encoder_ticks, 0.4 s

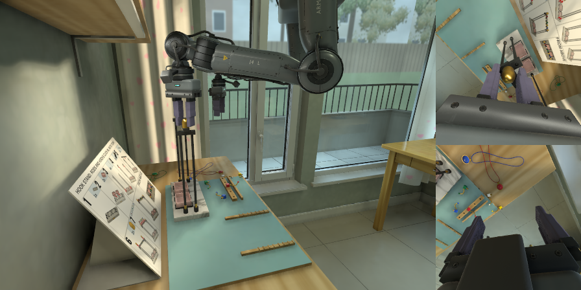R joints -14 2 -9 115 -3 -101 12, 343 -189 306, 0 0 -100, 0 -100 0, 94. L joints -14 2 -2 121 5 -107 -106, 344 245 343, 0 0 -100, 97 -25 0, 31. Torso joints 771. Base. Camera 87 859 472, 24 -93 -30, -97 -24 -2
1888,2068,1943,3358,2014,899,2188,94,1890,2072,2022,3423,2105,832,836,31,771,0,0,2048

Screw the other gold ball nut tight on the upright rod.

1889,2068,1943,3358,2014,898,2188,94,1900,2137,1952,3420,2261,827,1324,31,770,0,0,2048
